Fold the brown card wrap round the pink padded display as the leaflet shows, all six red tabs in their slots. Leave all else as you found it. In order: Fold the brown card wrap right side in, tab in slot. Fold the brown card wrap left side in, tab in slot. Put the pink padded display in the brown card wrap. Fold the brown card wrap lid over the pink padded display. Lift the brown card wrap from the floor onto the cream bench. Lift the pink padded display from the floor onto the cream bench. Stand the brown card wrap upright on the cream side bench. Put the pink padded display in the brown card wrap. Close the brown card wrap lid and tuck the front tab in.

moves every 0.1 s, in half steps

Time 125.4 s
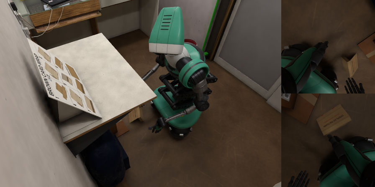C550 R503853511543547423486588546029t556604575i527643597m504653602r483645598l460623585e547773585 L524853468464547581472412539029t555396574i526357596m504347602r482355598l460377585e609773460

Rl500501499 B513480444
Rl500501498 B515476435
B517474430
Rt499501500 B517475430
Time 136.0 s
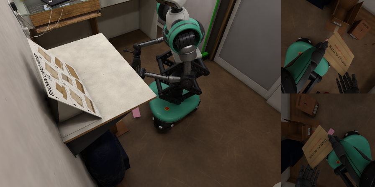C550 R485772543505549413485587548029t556604574i527643597m504652602r482645598l460623585e564723611 L488773524486549586504413550031t555396574i526356596m504345601r482355597l460377585e579723474

R503456494e507454492 L502454508m500510511e503454510
R502456492e505454493 L502456508m500510510e503454510
R502458492m500490510e505454493 L501458506e503454510
R503456494e505454493 L499456507r501501501e503454510
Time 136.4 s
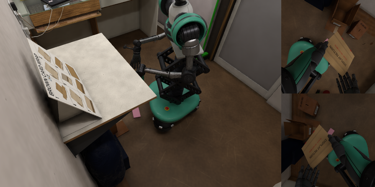C550 R485763543505549413485587547029t556604574i527643597m504653602r482645598l460623585e564713610 L488764524486549586504413550030t555396574i526356596m504346601r482355597l460377585e579714476

R503456494e505454493 L500458509m500509509e503454510
R503456494e505454493 L502456508m500510509r501501501e503454510
R503458494e504456491 L502458508m500511510e502454508
R503458494e504456491 L499456507e500456509
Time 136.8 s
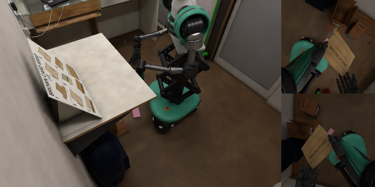C550 R486754543505549413486587548030t556604574i527643597m504653602r482645598l460623585e565704609 L489755524486549586504413550030t555396574i526356596m505347602r482355598l460377585e580704477

R503458494e504456491 L499456507m499511510e501456511
R502458492495500498500e504456491 L501458506506500499500m499510510e501456511
R502460492m501490511e504456491 L502460508e502456508
R503458494e505456493 L502456508e502456508
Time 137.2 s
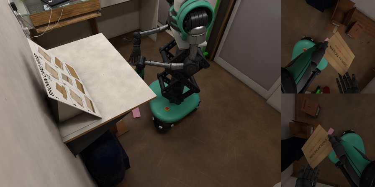C550 R486745543505548413486587547030t556604574i527643597m505654601r482645598l460623585e565695608 L489746524486549586503413549030t555396574i526356596m505347602r482356598l460377585e580695478

R503456494e505456493 L500456509e503456510
R503456494m500489511e504456491 L500456509m499511511e501456511
R503458494e504456491 L500458509e501456511
R504458491e504456491 L501458506e501456511
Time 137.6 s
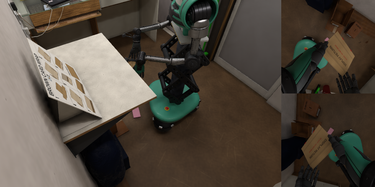C550 R486736544505549413486587548030t556604574i527643597m505654602r482645598l460623585e566685606 L489737524486549586503413549030t555396574i526356596m504347602r482356598l460377585e580686480

R504458491495500498500e504456491 L502458508e501456511
R502458492m500490510e503456489 L502458508e501456511
R502458495e503456489 L500458509e501456511
R502462492e503456489 L500462509m499510511r500500501e500456512
